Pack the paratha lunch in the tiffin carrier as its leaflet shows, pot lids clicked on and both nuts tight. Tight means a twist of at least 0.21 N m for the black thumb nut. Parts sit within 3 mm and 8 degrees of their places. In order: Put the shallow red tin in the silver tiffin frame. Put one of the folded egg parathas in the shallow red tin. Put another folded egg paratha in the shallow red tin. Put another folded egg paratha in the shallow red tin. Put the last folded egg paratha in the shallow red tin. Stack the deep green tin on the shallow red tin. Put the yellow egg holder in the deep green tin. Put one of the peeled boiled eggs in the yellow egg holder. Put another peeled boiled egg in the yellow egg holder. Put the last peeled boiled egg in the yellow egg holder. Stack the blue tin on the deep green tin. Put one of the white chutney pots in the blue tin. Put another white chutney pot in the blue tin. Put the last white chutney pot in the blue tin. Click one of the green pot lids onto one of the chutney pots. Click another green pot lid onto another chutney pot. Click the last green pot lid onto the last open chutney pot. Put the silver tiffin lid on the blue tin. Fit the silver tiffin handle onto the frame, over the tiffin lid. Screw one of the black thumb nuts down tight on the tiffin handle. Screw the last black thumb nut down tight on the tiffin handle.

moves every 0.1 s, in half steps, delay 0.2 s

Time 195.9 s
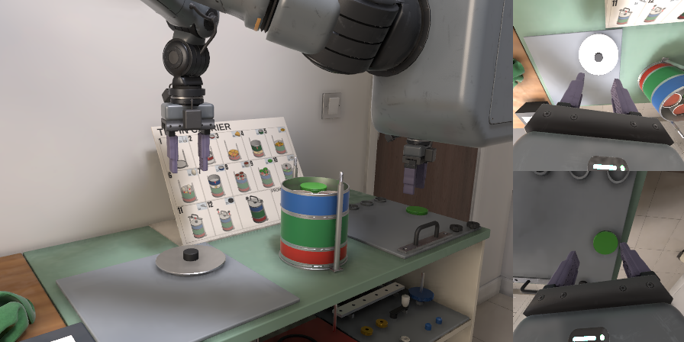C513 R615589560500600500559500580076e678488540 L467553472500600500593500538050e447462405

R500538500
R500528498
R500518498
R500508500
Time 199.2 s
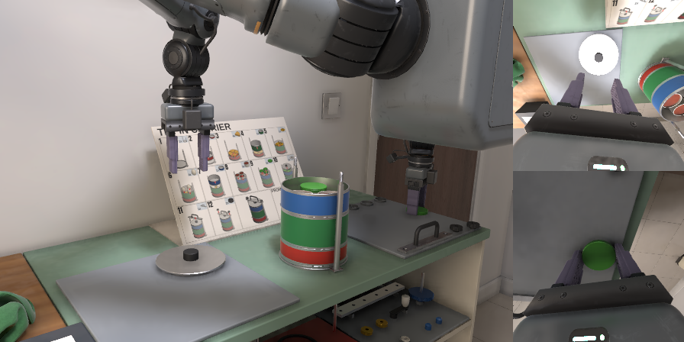C513 R616601561500600500558500581059e676491542 L467552472500600500593500538050e447462405

R492460497
R483452492
R472448486500498500500
R458450478
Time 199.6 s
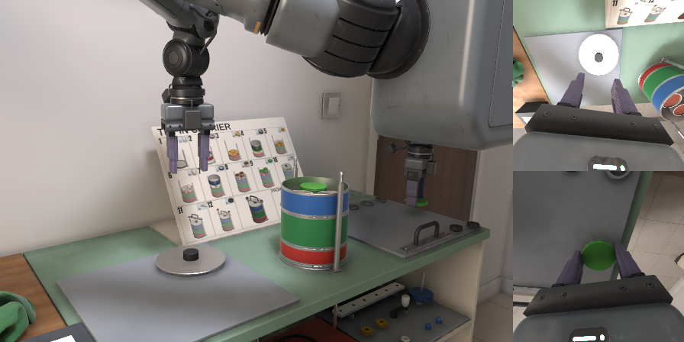C513 R614593560500600500558500581059e677489541 L467552472500600500593500538050e447462405

R443454470
R432460464500498498500
R427464458
R427464454500498500500e434476534
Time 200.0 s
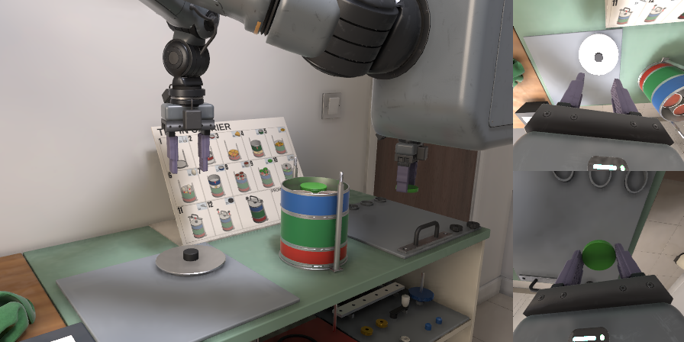C513 R602582553500600501557499582059e670486546 L467552472500600500593500538050e447462405

R426462452500496500500e430474533
R424462453e422466530
R424466453498498500500e414458523
R425464455e412448517
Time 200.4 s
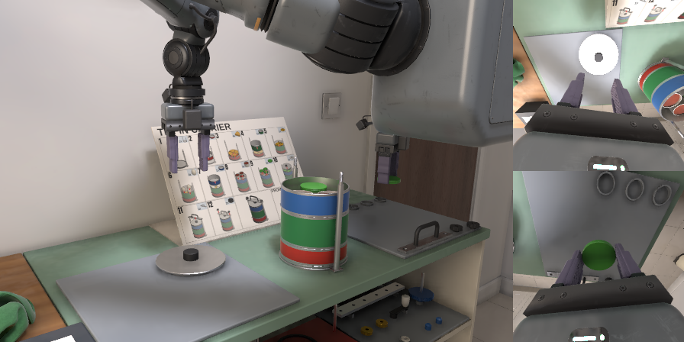C513 R586574543501600501555499583059e653480553 L467552472500600500593500538050e447462405

R425462456498498500500e408446509
R423464457e412458505
R426466452500498500500e413466499
R429468446500496502500e411454489
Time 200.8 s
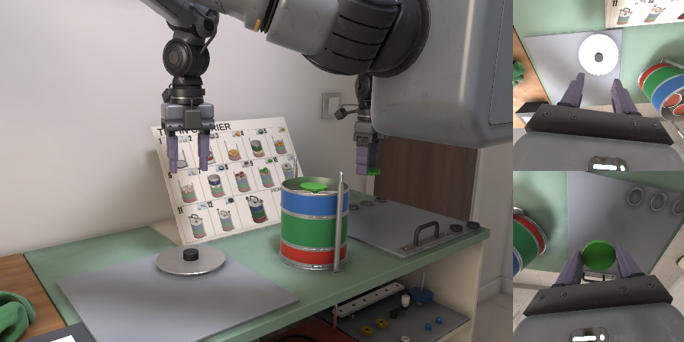C513 R569566533501600500554499584059e633469555 L467552472500600500593500538050e447462405

R434470439e415454482
R443476432
R450482422
R457488415
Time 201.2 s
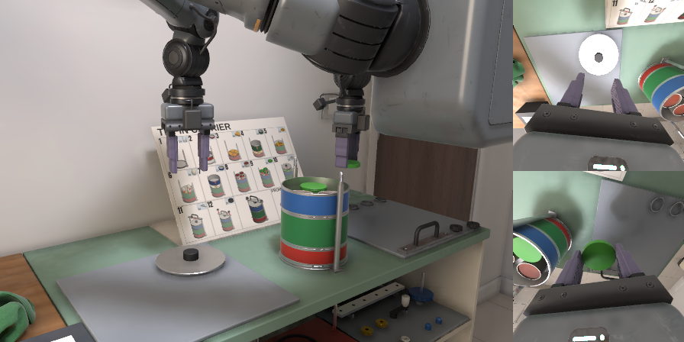C513 R554559519500600501553499585059e614461552 L467552472500600500593500538050e447462405

R463494412
R465496414
R467496416e422492463
R473498423
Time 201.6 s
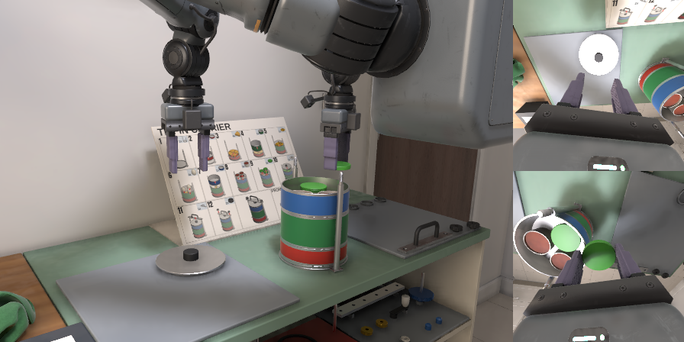C513 R545557500500600501553499585059e595460547 L467552472500600500593500538050e447462405

R478504432
R483514442
R487520453
R492526471
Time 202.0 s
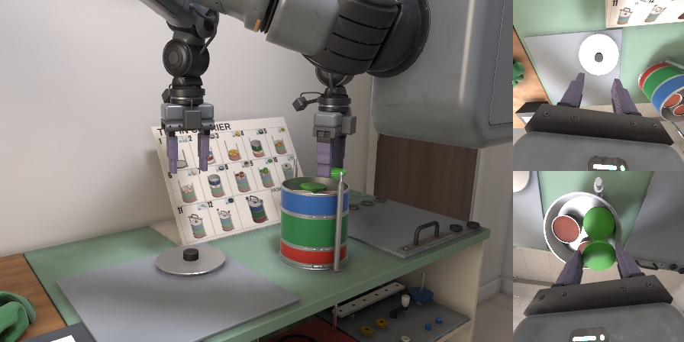C513 R540559485500600501553500585059e581460539 L467552472500600500593500538050e447462405

R496530488
R500526498
R502520500
R502510500
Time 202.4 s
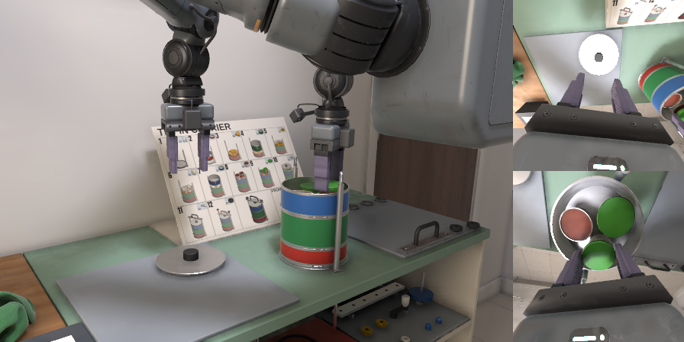C513 R539565481500600500553500585059e576465537 L467552472500600500593500538050e447462405

hold
hold
R502502502
R505504503
hold
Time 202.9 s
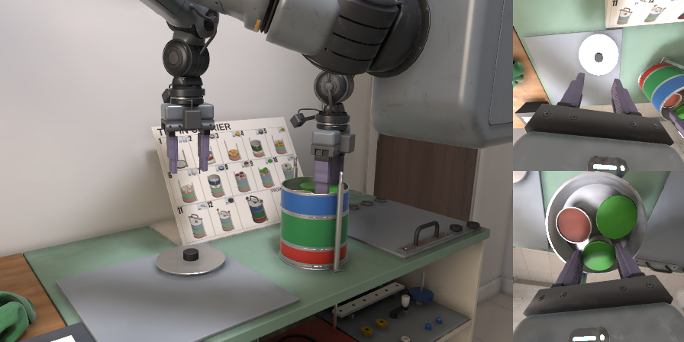C513 R539566481500600500553500585059e576466537 L467552472500600500593500538050e447462405

R500502502
hold
R500502500
hold
hold
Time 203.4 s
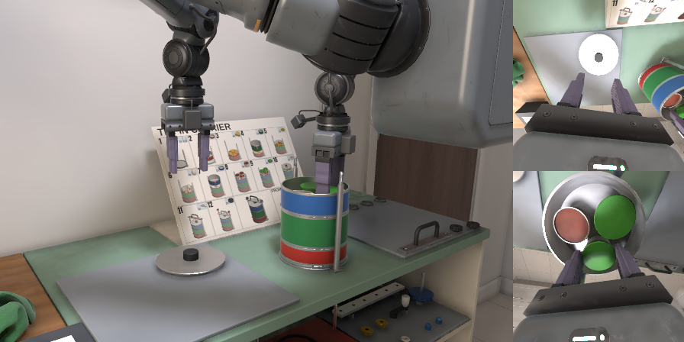C513 R540567481500600500553500585059e576466537 L467552472500600500593500538050e447462405

hold
R500502500
R500504500
R500506500
R500508500
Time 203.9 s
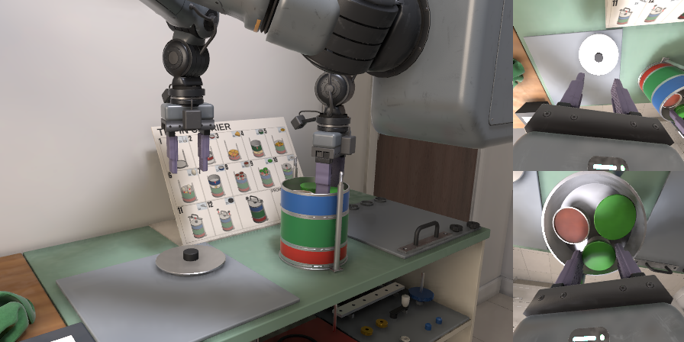C513 R540567481500600500553500585059e576466537 L467552472500600500593500538050e447462405

R500506500
R500504500
hold
hold
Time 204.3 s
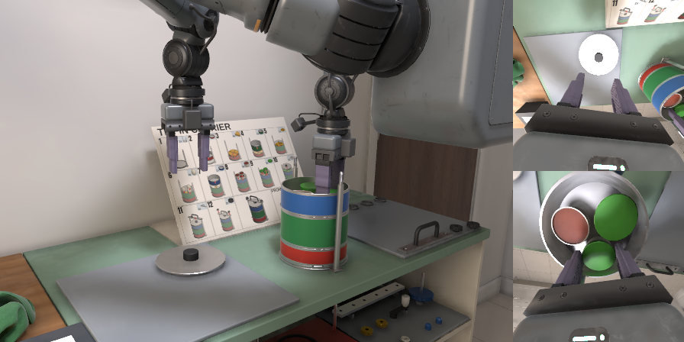C513 R540568481500600500553500585059e576467537 L467552472500600500593500538050e447462405

R500504500
R500508500
hold
R502512502
hold
R502514502
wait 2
